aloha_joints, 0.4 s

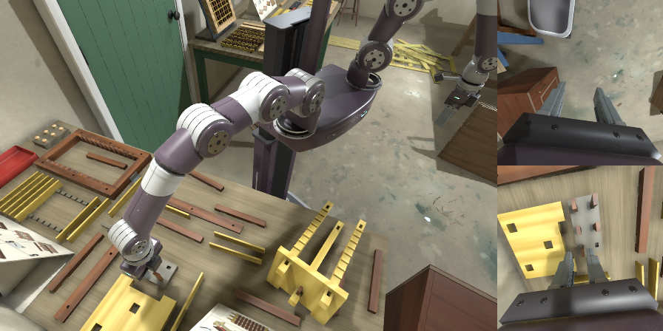R joints 89 71 9 55 -8 43 -109, 52 -729 114, -9 -4 -99, -44 90 0, 26. L joints 27 9 29 114 0 28 -27, 334 329 272, 0 0 -100, 1 100 0, 54. Torso joints 833. Base. Camera 418 -701 845, -49 45 -75, 66 75 2
[0.476, 0.149, 0.512, 1.988, -0.002, 0.489, -0.480, 0.58, 1.547, 1.240, 0.152, 0.955, -0.136, 0.758, -1.903, 0.28, 0.833, 0.000, 0.000, 0.000]

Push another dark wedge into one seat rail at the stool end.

[0.476, 0.149, 0.512, 1.988, -0.001, 0.489, -0.480, 0.58, 1.547, 1.249, 0.158, 0.954, -0.143, 0.743, -1.892, 0.28, 0.833, 0.000, 0.000, 0.000]
